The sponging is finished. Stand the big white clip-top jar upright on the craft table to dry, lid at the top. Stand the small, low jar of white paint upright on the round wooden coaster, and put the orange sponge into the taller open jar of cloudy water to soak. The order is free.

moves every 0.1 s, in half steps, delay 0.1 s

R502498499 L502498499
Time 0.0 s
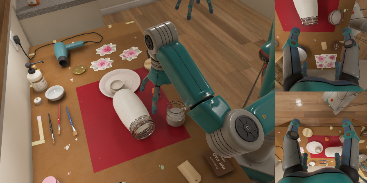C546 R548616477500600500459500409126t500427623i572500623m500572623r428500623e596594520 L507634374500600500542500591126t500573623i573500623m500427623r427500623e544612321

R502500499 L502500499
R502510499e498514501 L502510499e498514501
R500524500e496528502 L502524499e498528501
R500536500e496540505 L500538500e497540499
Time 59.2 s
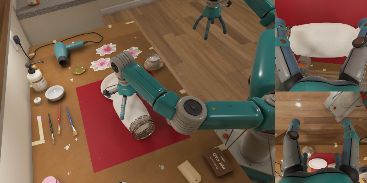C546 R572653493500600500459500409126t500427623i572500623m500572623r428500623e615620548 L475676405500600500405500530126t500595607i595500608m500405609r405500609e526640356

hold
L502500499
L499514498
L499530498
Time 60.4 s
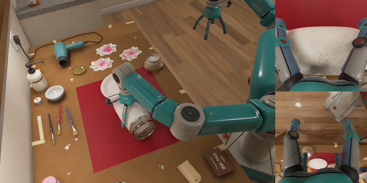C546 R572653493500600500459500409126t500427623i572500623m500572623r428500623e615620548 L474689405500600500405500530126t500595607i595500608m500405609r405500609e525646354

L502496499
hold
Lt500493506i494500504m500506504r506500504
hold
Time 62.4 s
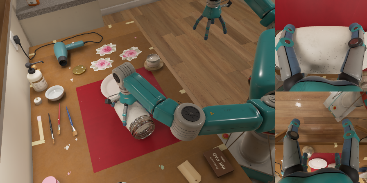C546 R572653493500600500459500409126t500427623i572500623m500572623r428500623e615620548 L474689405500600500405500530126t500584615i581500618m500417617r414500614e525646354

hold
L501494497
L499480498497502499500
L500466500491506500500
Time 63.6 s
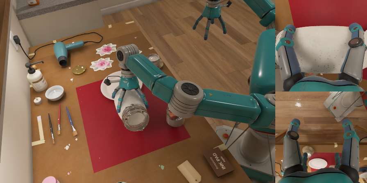C546 R572653493500600500459500409126t500427623i572500623m500572623r428500623e615620547 L474678406491593464413511549126t500584616i581500618m500418617r414500615e526636370

L505478504466518505500i455499508r534499511e511478542
L506478506466518505500i455499508r534499511e513478541
L507480505468516504500i455498508r534499511e515476537
L507480505469516505500i455498508r534498511e516476534
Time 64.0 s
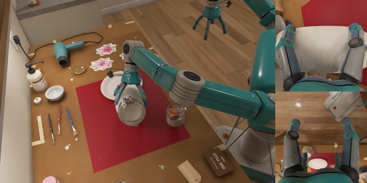C546 R571653493500600500459500409126t500427623i572500623m500572623r428500623e615620547 L474675407483581444420522556126t500584616i580500618m500418617r414500615e528632378

L506480506469518505500i455498508r534498511e514480535
L506482506468518504500t500478508i455498508r534498511e516482534
L506484506466518505500i455498508m500547509r534498511e516484534
L506486503467516506500i455498508r534498511e513488529
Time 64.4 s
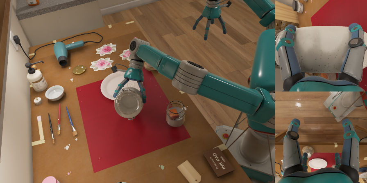C546 R572653493500600500459500409126t500427623i572500623m500572623r428500623e615620547 L474672407472566430427533560126t500584616i580500618m500418617r414500615e531627385

L506486503469516505500i455498508r534498511e510494522
L506490503468518504500i455498508r534498511e506500520
L506494503468518504500i455498508m499547509r534498511e506500520
L508496502469518505500i455498508m499547509r534498511
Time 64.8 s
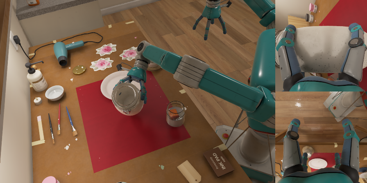C546 R572653493500600500459500409126t500427623i572500623m500572623r428500623e615620548 L475671408460547421435546560126t500584616i580500618m500418617r414500615e533625390

L507498501467518506500i455498508m499547509r534498511
L507504501467516506500i455498508m499547509r534498511
L507506501468516504500i455498508m499547509r534498511
L507506501468518504500t500479508i455498508m499547509r534498511
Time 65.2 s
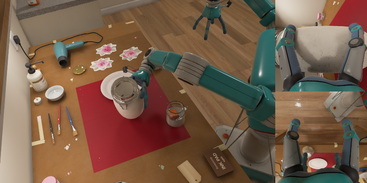C546 R572653493500600500459500409126t500427623i572500623m500572623r428500623e615620547 L475673408448526419440557556126t500584616i580500618m500418617r414500615e533626393

L506506499469518505500i455498508m499547509r534498512
L506506499472516506500i455497508m499547509r533498511
L506506499473514505500i455497508m499547509r533498511
L506502499481510503500i455497508m499547509r533497512
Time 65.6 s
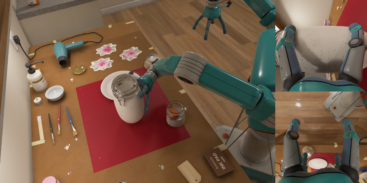C546 R572653493500600500459500409126t500427623i572500623m500572623r428500623e615620548 L476675408437507423446568550126t500584616i580500618m500418617r414500614e534627396

L505498497488506502500i455497508m499547509r533497512
L504494498i455497508m499547509r533497512
Li454497508m499547509r533497512
Li454497508m499547509r533497511
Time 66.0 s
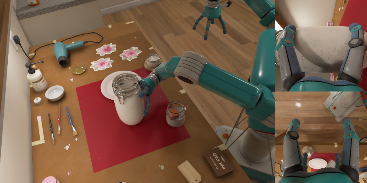C546 R572653493500600500459500409126t500427623i572500623m500572623r428500623e615620548 L476676408434500425447571547126t500584616i580500618m500418618r414500615e534628397

Li454497508m499547509r533497511
Li454497508m498547509r533497511
Lt499479508i454497508m498548509r533497511
Lt499479508i454497508m498548509r533497511
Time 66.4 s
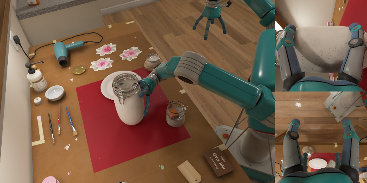C546 R572653493500600500459500409126t500427623i572500623m500572623r428500623e615620548 L476676408434501425447571547126t500584616i580500618m500418618r414500615e534628398

Lt499479508i454497508m498548509r533497511
L504490500t499479508i454497508m498548509r533497511
Lt499479508i454497508m498548509r533497511
Lt499479508i454497508m498548509r533497511
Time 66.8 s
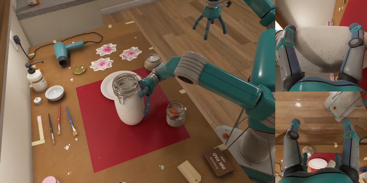C546 R572653493500600500459500409126t500427623i572500623m500572623r428500623e615620548 L476676408434501425447571547126t500585616i580500618m500418618r414500615e534628398

Lt499479508i454497508m498548509r533497511
Lt499479508i454497508m498548509r533497511
Lt499479508i454497508m498548509r533497511
Lt499479508i454497508m498548509r533497511
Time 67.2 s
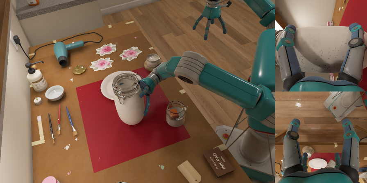C546 R572653493500600500459500409126t500427623i572500623m500572623r428500623e615620548 L476676408434501425447571547126t500585616i580500618m500418618r414500615e534628398

L502496499t499479508i453497508m498548509r533497511
L502500499t499479508i453497508m498548509r533497511
L502502499t499480508i453497508m498548509r533497511
L503502501t499480508i453497508m498548509r533497511
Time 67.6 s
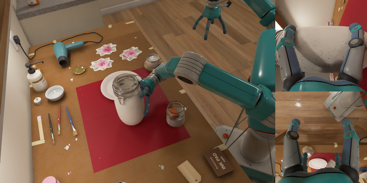C546 R572653493500600500459500409126t500427623i572500623m500572623r428500623e615620548 L476677408434501425447571547126t500585616i580500618m500418618r414500615e534629398

L503502501t499480508i453497508m498548509r533497511
L504502498498500501500t499480508i453497508m498548508r532497511
L504502498t499480508i453497508m498548509r532497511
L502506499t499480508i453497508m497548509r532497511
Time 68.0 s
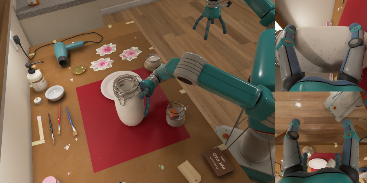C546 R572653493500600500459500409126t500427623i572500623m500572623r428500623e615620548 L476678408434500425447571547126t500585616i580500618m500418618r414500615e533630398

L502494499t499480508i453497508m497548509r532497511
Lt499480508i452497508m497549509r532497511
Lt499480508i452497508m497548509r532497511
Lt499480508i452497508m497549509r532497511
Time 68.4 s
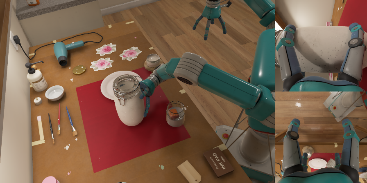C546 R572653493500600500459500409126t500427623i572500623m500572623r428500623e615620548 L476678408434500425447571547126t500585616i580500618m500418618r414500615e534630398

Lt499480508i452497508m497549509r532497511
Lt499480508i452497508m497549509r532497511
Lt499480508i452497508m497549509r532497511
L502494499t499480508i452497508m497549509r532497511
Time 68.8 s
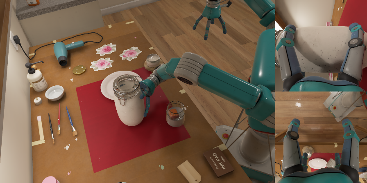C546 R572653493500600500459500409126t500427623i572500623m500572623r428500623e615620548 L476678408434500425447571547126t500585616i580500618m500418618r414500615e533630398

Lt499480508i452497508m497549509r532497511
Lt499480508i452497508m497549509r532497511
Lt499480508i452497508m497549509r532497511
L502496499500500500500t499486506i464498508m498537509r523498509
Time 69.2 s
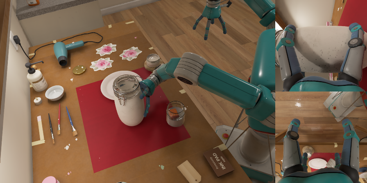C546 R572653493500600500459500409126t500427623i572500623m500572623r428500623e615620548 L476678408434500425447571547126t500585616i580500618m500418618r414500615e534630398

Lt500495502i488499505m499512505r508499504
Lt500501500i501500500m500499500r499500500
Lt500502499i502500499m500498499r498500499
Lt500503498i503500498m500497498r497500498
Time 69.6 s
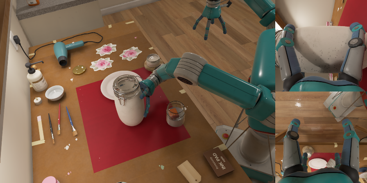C546 R572653493500600500459500409126t500427623i572500623m500572623r428500623e615620548 L476678408434500425447571547126t500586615i582500617m500416617r412500614e533630398

Lt500504497i504500497m500497497r496500497
Lt500512490i515500490m500486490r487500490
Lt500514489i518500486m500483486r486500488
Lt500511491i514500488m500486489r491500492
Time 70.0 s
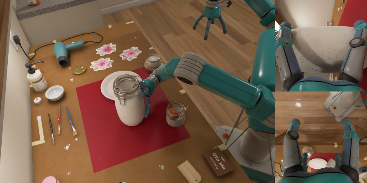C546 R572653493500600500459500409126t500427623i572500623m500572623r428500623e615620548 L476678408434500425447571546126t500594609i592500612m500408611r404500608e534630398

Lt500505496i506500494
L503498501t500501499
L508494507
L517490516r498500498
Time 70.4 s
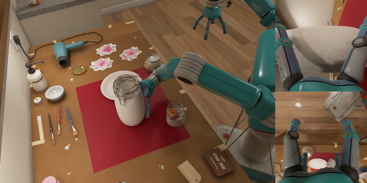C546 R572653493500600500459500409126t500427623i572500623m500572623r428500623e615620548 L476678408434500425447571546126t500602603i600500605m500398602r401500605e534630398

L528484526
L535476536
L542460545
L546446548e535468536
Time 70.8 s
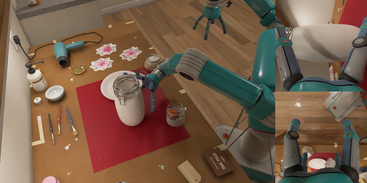C546 R572653493500600500459500409126t500427623i572500623m500572623r428500623e615620548 L482674415434500425447571547126t500602603i600500605m500398602r399500604e536629402

L542440545e544458535
L536440537e542460527
L525450525e532470517
L515466515e519482510
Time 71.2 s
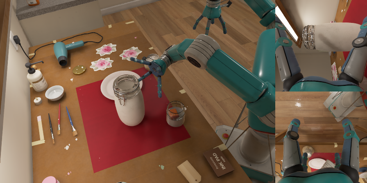C546 R572653493500600500459500409126t500427623i572500623m500572623r428500623e615620547 L491662424434500425447571547126t500602603i600500605m500398602r399500603e544620408

L508482507
L505492502
hold
hold
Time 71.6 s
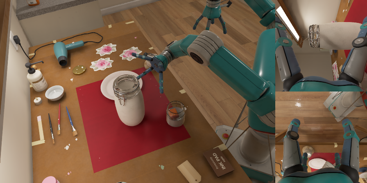C546 R572653493500600500459500409126t500427623i572500623m500572623r428500623e615620548 L492659426434500425447571546126t500602603i600500605m500398602r399500603e547618410

hold
hold
L499498498
hold
